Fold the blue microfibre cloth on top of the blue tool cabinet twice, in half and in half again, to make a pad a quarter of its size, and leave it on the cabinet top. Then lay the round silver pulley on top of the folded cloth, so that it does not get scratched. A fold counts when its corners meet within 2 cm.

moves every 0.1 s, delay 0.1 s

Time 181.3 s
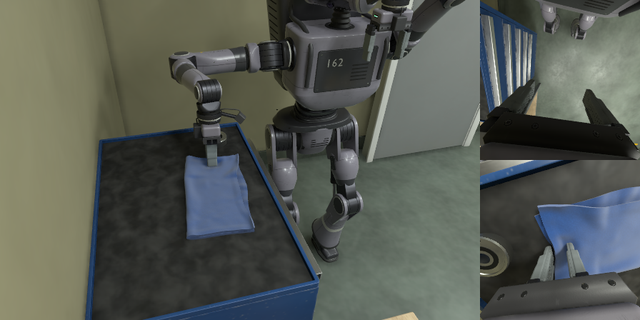C535 R478666477502599487516487402025e452620551 L602598514500600499597501525094e659561555

R499502500501500500497
hold
R500503501501500500497
hold
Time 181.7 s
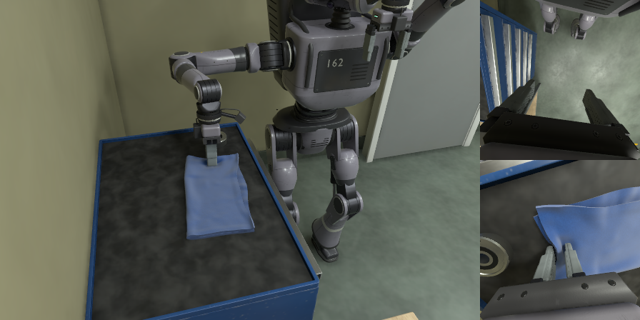C535 R478666477502599487516487402019e452620551 L602598514500600499597501525094e659561555

R499502501501500500497
hold
R500503501501500500497
hold
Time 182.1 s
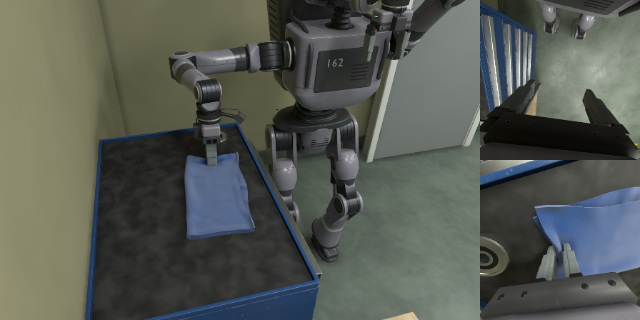C535 R478666477502599487516487402014e452620551 L602598514500600499597501525094e659561555

R499503501500500500497
hold
R499503501501500500497
hold
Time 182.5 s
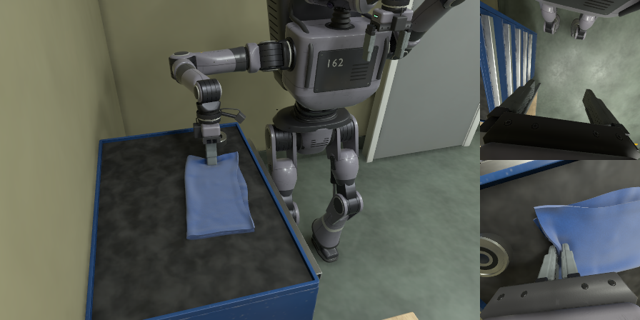C535 R478666477502599487516487402010e452620551 L602598514500600499597501525094e659561555

hold
R500484498
R500465494500501501500
R503456485499501501497
